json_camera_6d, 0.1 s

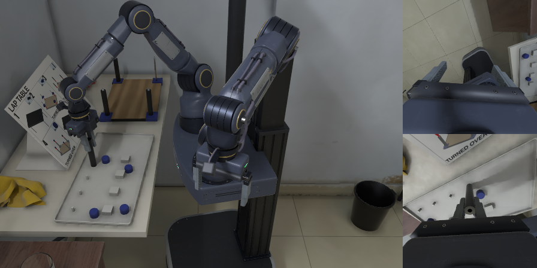R -394 41 1340, 9 83 55, 41 -54 74, 20. L 47 140 913, 0 81 59, -89 -27 36, 110. Base. Camera 918, 0 -81 -59
{"right": {"position": [-0.394, 0.041, 1.340], "rotation": [-0.909, -0.157, 0.386, 0.406, -0.539, 0.738], "gripper": 0.020}, "left": {"position": [0.047, 0.140, 0.913], "rotation": [-0.452, 0.524, -0.722, -0.892, -0.268, 0.363], "gripper": 0.110}, "base": [0.000, 0.000, 0.000]}

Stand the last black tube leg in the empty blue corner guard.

{"right": {"position": [-0.393, 0.034, 1.336], "rotation": [-0.909, -0.157, 0.386, 0.406, -0.539, 0.738], "gripper": 0.001}, "left": {"position": [0.047, 0.140, 0.913], "rotation": [-0.452, 0.524, -0.722, -0.892, -0.268, 0.363], "gripper": 0.110}, "base": [0.000, 0.000, 0.000]}
